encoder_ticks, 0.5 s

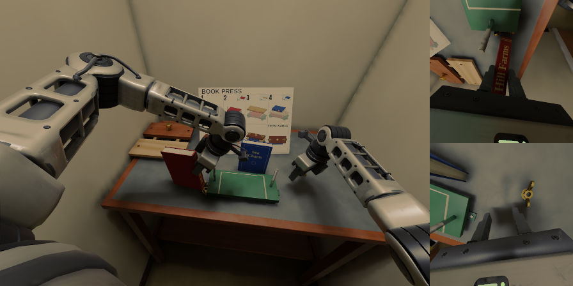R joints 60 -1 -40 39 39 -82 -29, 606 -63 59, 12 15 -98, 80 -60 0, 44. L joints 96 35 -116 103 82 -95 -15, 417 245 136, -6 48 -88, -99 -12 0, 28. Torso joints 437. Base. Head 26 40. Camera 116 38 540, 69 34 -64, 44 -90 0
2729,2037,1592,2486,2488,1121,1722,44,3146,2450,729,3217,2983,967,1873,28,437,0,0,2048,2347,2500

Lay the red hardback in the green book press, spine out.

2728,2038,1592,2488,2488,1120,1722,44,3154,2444,731,3217,2988,950,1874,0,437,0,0,2048,2347,2500
